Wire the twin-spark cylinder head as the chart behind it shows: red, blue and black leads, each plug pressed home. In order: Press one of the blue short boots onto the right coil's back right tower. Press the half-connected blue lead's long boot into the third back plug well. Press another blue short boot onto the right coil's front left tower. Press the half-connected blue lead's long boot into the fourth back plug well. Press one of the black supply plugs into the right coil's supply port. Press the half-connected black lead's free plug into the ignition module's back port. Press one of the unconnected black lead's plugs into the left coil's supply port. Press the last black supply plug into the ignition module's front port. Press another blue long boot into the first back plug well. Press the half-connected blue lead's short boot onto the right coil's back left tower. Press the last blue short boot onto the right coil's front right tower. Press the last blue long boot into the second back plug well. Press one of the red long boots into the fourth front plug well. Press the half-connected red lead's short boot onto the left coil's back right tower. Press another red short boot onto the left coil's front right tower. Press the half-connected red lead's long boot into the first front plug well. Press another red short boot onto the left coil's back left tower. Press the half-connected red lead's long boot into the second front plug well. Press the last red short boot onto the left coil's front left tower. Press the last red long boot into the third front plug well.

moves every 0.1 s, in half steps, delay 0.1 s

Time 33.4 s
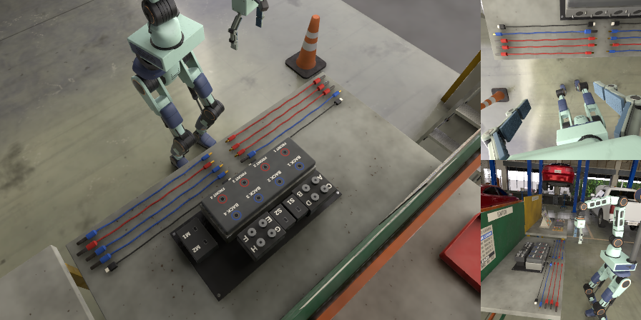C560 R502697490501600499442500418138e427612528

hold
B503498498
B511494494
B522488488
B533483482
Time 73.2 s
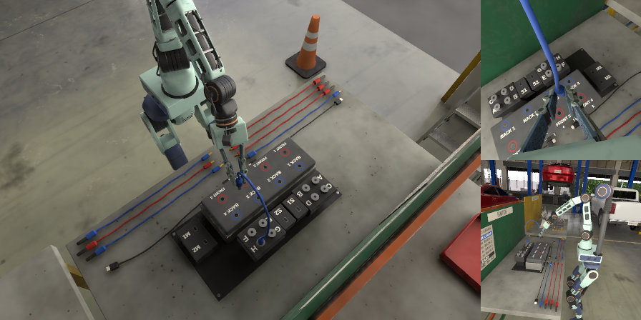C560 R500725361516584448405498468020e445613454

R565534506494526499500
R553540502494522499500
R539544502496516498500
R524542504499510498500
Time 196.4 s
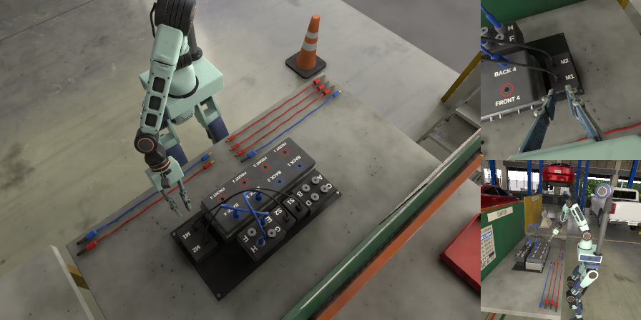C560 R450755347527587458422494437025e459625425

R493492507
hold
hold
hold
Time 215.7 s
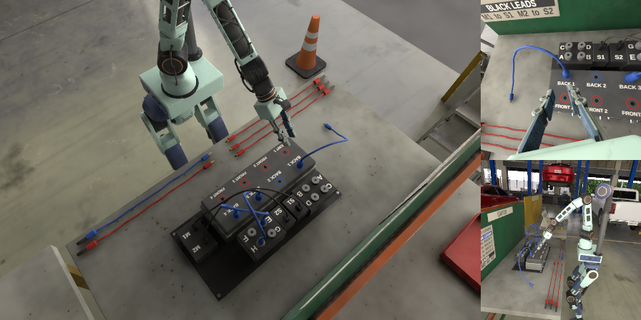C560 R540734407544586473448500415029e460614466

R517478553512512519500
R522478562515514521500
R528482567519514523500
R533488564521514522500
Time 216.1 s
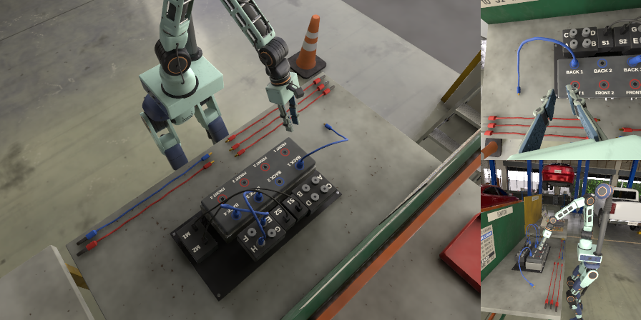C560 R544729420528594480440501420028e464615475

R539496563523512521500
R543504561524512520500
R547510556526512519500
R548512555526510519500
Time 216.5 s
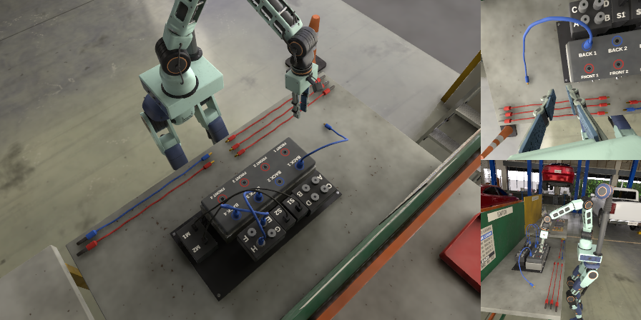C560 R552727433511599494432503427028e477620480

R552518553525510517500
R554526549526512515500
R556532545527512514500
R560538540527512514500e579572472
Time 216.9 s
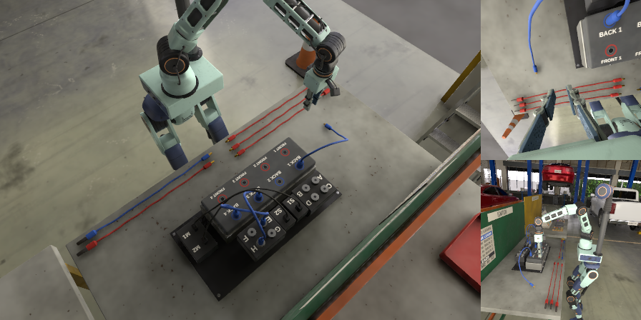C560 R564731445498599513425507434028e494631478

R562546535526512512500e576578467
R562554532525512510500e569580459
R560558524523512507500e561582455
R559562515520512506500
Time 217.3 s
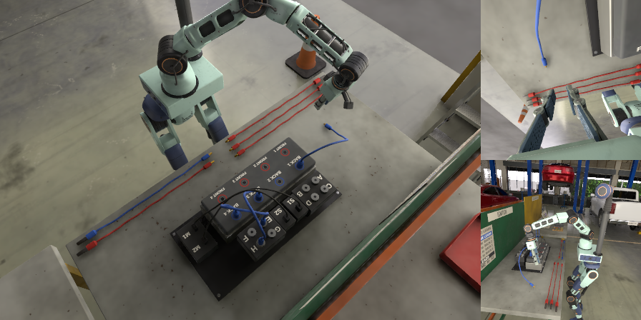C560 R577741453490594532419511442028e511648471

R553568509517510504500
R550574504515510502500
R542570502512508500500
R533564496507506500500
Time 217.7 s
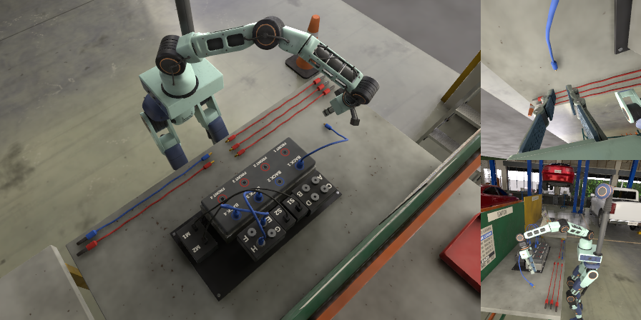C560 R588755455488589544415513450028e521668460

R523554495504504500500
R516548492503504498500
R510536494
R504526495
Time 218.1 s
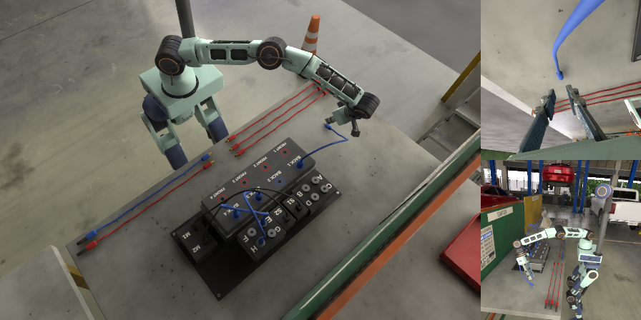C560 R593767454489588547413515452028e524683453

R502514499
hold
hold
R502500499
hold
